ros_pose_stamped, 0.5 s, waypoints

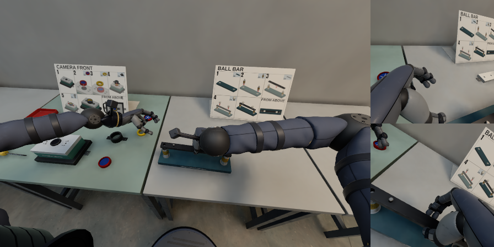R 441 14 108, 1 15 -99, 100 0 1, 22, tips 14 26 125, 23 63 126, 6 63 125, -10 43 56, -22 42 51. L 511 212 133, -2 -76 -65, -100 3 0, 61, tips 15 -9 124, 24 -85 125, 6 -84 125, -10 -40 66, -21 -39 60. Camera 131 13 556, 70 10 -71, 14 -99 0
right_pose: {position: {x: 0.4414, y: 0.0139, z: 0.1075}, orientation: {x: -0.705, y: -0.705, z: -0.058, w: 0.051}}
right_gripper: {position: 0.0217}
right_thumb: {thumb_x: 0.0140, thumb_y: 0.0262, thumb_z: 0.1246}
right_index: {index_x: 0.0229, index_y: 0.0628, index_z: 0.1258}
right_middle: {middle_x: 0.0056, middle_y: 0.0630, middle_z: 0.1253}
right_ring: {ring_x: -0.0098, ring_y: 0.0429, ring_z: 0.0557}
right_little: {little_x: -0.0222, little_y: 0.0421, little_z: 0.0509}
left_pose: {position: {x: 0.5105, y: 0.2117, z: 0.1331}, orientation: {x: 0.632, y: -0.653, z: 0.290, w: 0.299}}
left_gripper: {position: 0.0608}
left_thumb: {thumb_x: 0.0151, thumb_y: -0.0088, thumb_z: 0.1244}
left_index: {index_x: 0.0242, index_y: -0.0848, index_z: 0.1255}
left_middle: {middle_x: 0.0057, middle_y: -0.0842, middle_z: 0.1249}
left_ring: {ring_x: -0.0100, ring_y: -0.0400, ring_z: 0.0662}
left_little: {little_x: -0.0211, little_y: -0.0395, little_z: 0.0598}

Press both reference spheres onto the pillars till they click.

right_pose: {position: {x: 0.4530, y: -0.0153, z: 0.1463}, orientation: {x: -0.702, y: -0.689, z: -0.134, w: 0.123}}
right_gripper: {position: 0.0582}
right_thumb: {thumb_x: 0.0149, thumb_y: 0.0082, thumb_z: 0.1245}
right_index: {index_x: 0.0228, index_y: 0.0853, index_z: 0.1257}
right_middle: {middle_x: 0.0056, middle_y: 0.0845, middle_z: 0.1253}
right_ring: {ring_x: -0.0097, ring_y: 0.0406, ring_z: 0.0621}
right_little: {little_x: -0.0222, little_y: 0.0409, little_z: 0.0541}
left_pose: {position: {x: 0.5272, y: 0.1319, z: 0.1278}, orientation: {x: 0.647, y: -0.639, z: 0.296, w: 0.292}}
left_thumb: {thumb_x: 0.0148, thumb_y: -0.0091, thumb_z: 0.1246}
left_index: {index_x: 0.0243, index_y: -0.0853, index_z: 0.1253}
left_middle: {middle_x: 0.0058, middle_y: -0.0836, middle_z: 0.1249}
left_ring: {ring_x: -0.0100, ring_y: -0.0399, ring_z: 0.0659}
left_little: {little_x: -0.0217, little_y: -0.0396, little_z: 0.0594}
